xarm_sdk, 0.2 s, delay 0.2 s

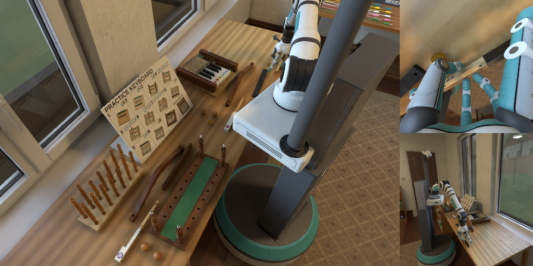R 405 -535 24, 0 0 -100, -95 -30 0, 28, tips 0 -22 146, 111 -36 131, 13 18 147, -13 18 147, -111 -36 131. Base. Camera -197 768 1017, 44 -45 -77, -71 -70 0
arm.set_servo_cartesian([405.2, -535.0, 24.2, 180.0, 0.1, -72.4])
arm.set_gripper_position(152)
arm.move_thumb(0.0, -21.9, 146.4)
arm.move_index(111.2, -36.2, 130.8)
arm.move_middle(13.0, 17.7, 146.5)
arm.move_ring(-13.0, 18.3, 146.5)
arm.move_little(-111.0, -36.0, 131.0)
base.move(0.0, 0.0, 0.0)

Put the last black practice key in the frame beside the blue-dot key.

arm.set_servo_cartesian([405.6, -534.9, 19.0, 180.0, 0.0, -72.4])
arm.set_gripper_position(70)
arm.move_thumb(0.0, -13.4, 146.4)
arm.move_index(112.8, -36.6, 129.1)
arm.move_middle(8.2, 11.1, 146.6)
arm.move_ring(-8.7, 11.8, 146.6)
arm.move_little(-113.3, -37.0, 128.7)
